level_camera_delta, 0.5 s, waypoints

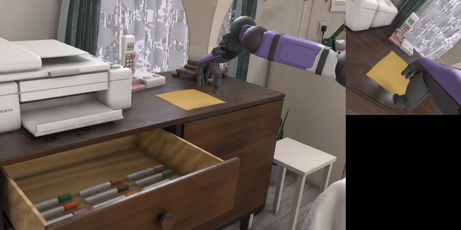R 135 324 1191, 3 100 8, -61 -5 79, 55, tips 15 13 122, 21 82 123, 4 82 123, -12 83 120, -28 84 106. Base. Camera 1123, 2 34 94, 100 -7 0

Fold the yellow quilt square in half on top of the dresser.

R498549508487500491491t500507499i500495500m500496500r500496500l500496501
